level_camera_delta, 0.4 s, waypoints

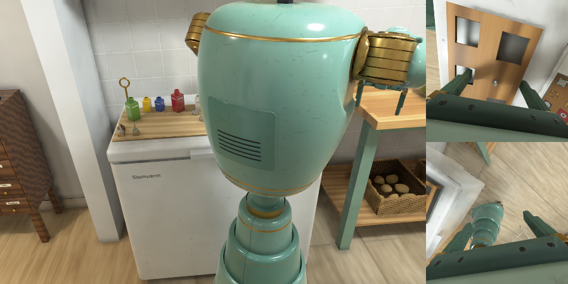R 518 474 953, 0 100 0, 81 0 -58, 110. L 302 632 1247, 1 100 0, -8 0 100, 104. Base. Camera 673, -2 52 85, 100 4 0

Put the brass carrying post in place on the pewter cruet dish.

L478455522500482500462 B500500500
